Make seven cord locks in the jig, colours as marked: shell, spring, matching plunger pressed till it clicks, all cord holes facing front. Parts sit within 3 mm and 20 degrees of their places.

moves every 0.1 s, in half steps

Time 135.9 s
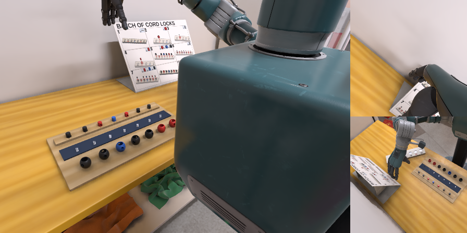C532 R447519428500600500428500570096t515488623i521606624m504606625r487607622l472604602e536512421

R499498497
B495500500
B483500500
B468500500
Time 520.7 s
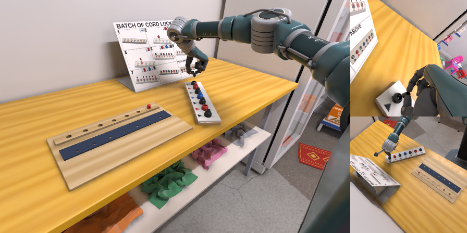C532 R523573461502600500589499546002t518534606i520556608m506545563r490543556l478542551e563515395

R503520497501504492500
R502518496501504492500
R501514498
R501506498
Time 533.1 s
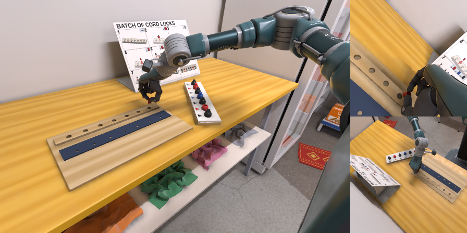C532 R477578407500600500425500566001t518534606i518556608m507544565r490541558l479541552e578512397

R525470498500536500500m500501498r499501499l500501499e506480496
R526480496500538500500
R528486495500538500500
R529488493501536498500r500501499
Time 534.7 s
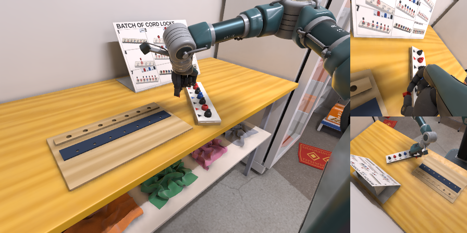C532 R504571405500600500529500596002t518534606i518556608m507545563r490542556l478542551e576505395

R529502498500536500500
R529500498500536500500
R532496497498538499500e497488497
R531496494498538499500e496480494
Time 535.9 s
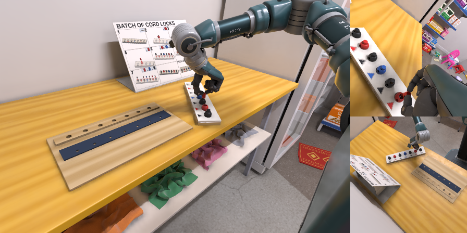C532 R527571405500600500588500547002t518534606i518556608m507545563r490542556l478542551e583502394

R511498496500502500500
hold
R499500497
hold
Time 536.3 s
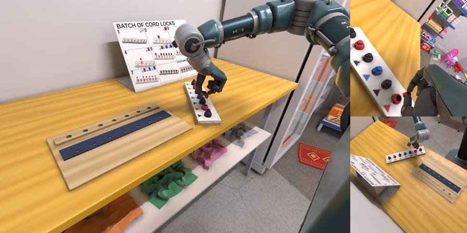C532 R528571404500600500589500546002t518534606i518556608m507545563r490542556l478542551e584502394

hold
R502506496499500497500
R502516496497502497500
R502526496496504494500
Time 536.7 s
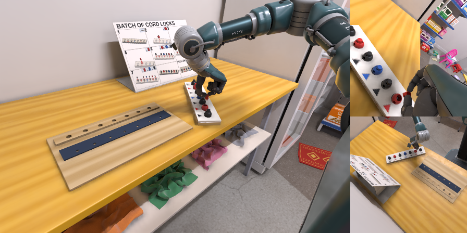C532 R529573404501600499589499546002t518534606i518556608m507545563r490542556l478542551e583503395

R501530498494506493500
R501522498
R499512497
hold
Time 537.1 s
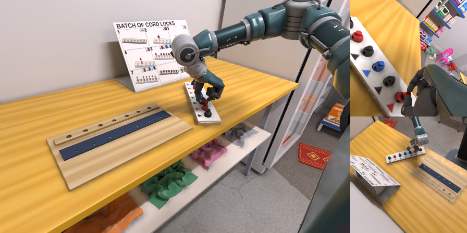C532 R529578404504600496590498543002t518534606i518556608m507545563r490542556l478542551e581505395

hold
R501500498
hold
hold
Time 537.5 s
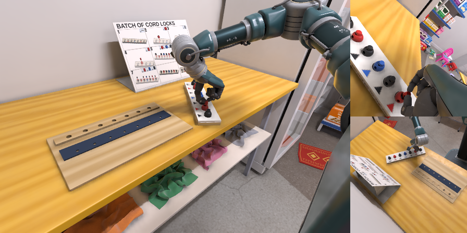C532 R529578404504600496590498543002t518534606i518556608m507545563r490542556l478542551e581505395

hold
R499502497
R497502497
hold
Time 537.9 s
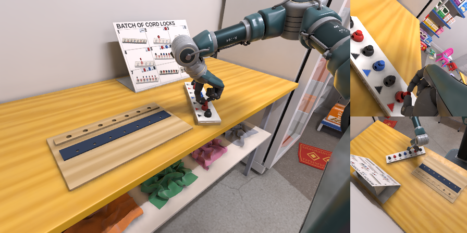C532 R528578404504600496590498543002t518534606i518556608m507545563r490542556l478542551e581505395

hold
hold
hold
R500502496t500505498i502493496r500501499
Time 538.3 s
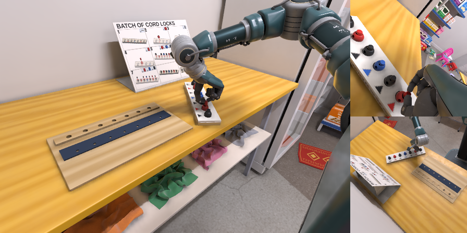C532 R528578404504600496590498543002t518534606i519556608m507545563r490542556l478542551e580505395

R499508497
R499512497
R501512498
R501496498
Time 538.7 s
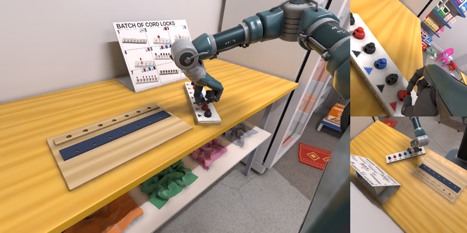C532 R528581404504600496590498543001t517534606i520556608m507545563r490543556l478542551e580506396

hold
hold
hold
hold
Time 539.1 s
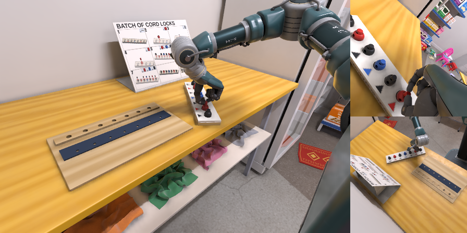C532 R528579404504600496590498543001t517534606i520556608m507545563r490543556l478542551e580506395

hold
hold
R500482496
R500466496
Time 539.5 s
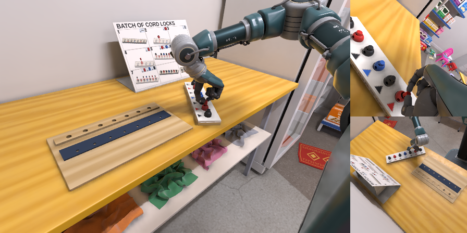C532 R528577404504600496590498543001t517534606i520556608m507545563r490543556l478542551e581505395

R501462498
R501468498e501478494
R501480498e496482494
R499492497501500498500
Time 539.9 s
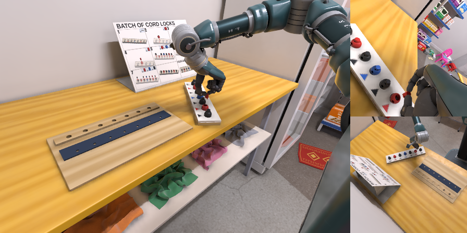C532 R528571404504600496590498543001t517534606i520556608m507545563r490543556l478542551e581501394

R501498498
hold
R502500496
R499508497501502503500
R501516498503504503500t502505498i500494497
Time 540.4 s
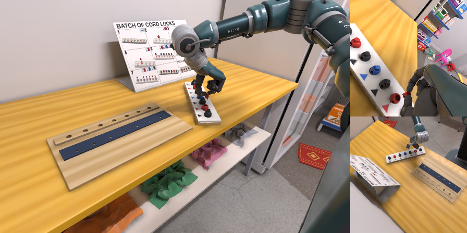C532 R528572404504600497590498543001t517534606i520556608m507545563r490543556l478542551e581501394

R501524498505506504500
R502528496506508507500
R502522496
R502512496
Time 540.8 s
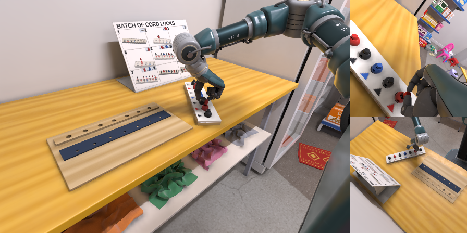C532 R529577404500600500592500539002t518534606i519556608m507545563r490543556l478542551e582504395

R499504497
hold
hold
hold
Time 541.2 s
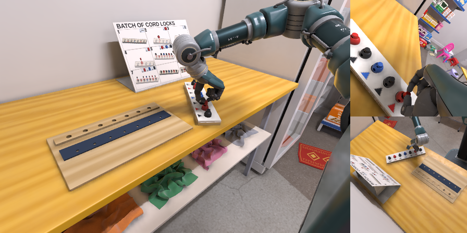C532 R528578404500600500592500539002t518534606i519556608m507545563r490543556l478542551e581504395

R499502497
R502506496
hold
hold
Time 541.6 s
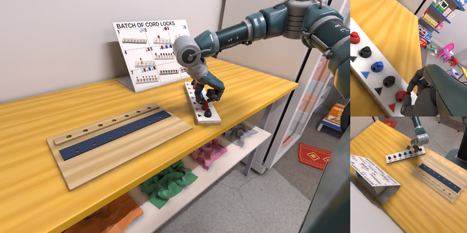C532 R529579404500600500592500539002t518534606i519556608m507545563r490543556l478542551e582504395

R499500497
hold
hold
hold
hold
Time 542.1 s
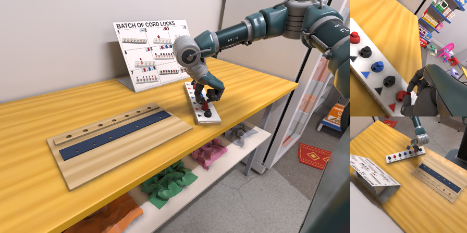C532 R528579404500600500592500539002t518534606i519556608m507545563r490543556l478542551e581504395

R501498498
hold
hold
hold
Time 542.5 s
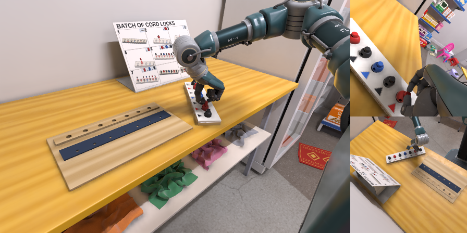C532 R529579404500600500592500539002t518534606i519556608m507545563r490543556l478542551e582504395

R499498497
R498498499
hold
R499498497
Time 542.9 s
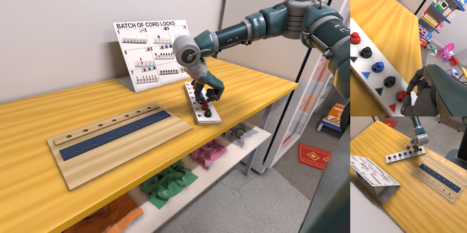C532 R528579404500600500592500539002t518534606i519556608m507545563r490543556l478542551e581504395

hold
hold
hold
hold
R501504498
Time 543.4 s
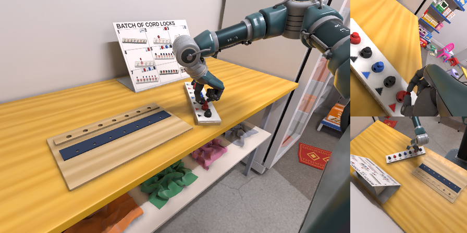C532 R528579404500600500592500539002t518534606i519556608m507545563r490543556l478542551e581504395

R501508498
R502512496
R502512496
R502510496
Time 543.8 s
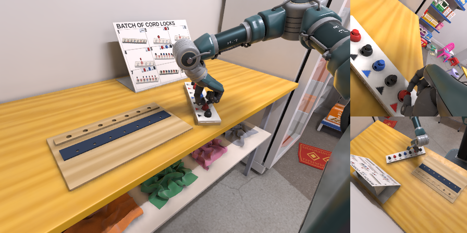C532 R528581404500600500592500539002t518534606i519556608m507545563r490543556l478542551e581505395

hold
hold
R499500497
hold
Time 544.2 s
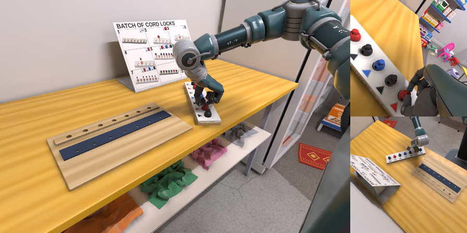C532 R528581404500600500592500539002t518534606i519556608m507545563r490543556l478542551e581505395

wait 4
Rt500502500i500496498
R501500498t500501500i500499500
Rt500499500i500501500
Rt500498500i500502500
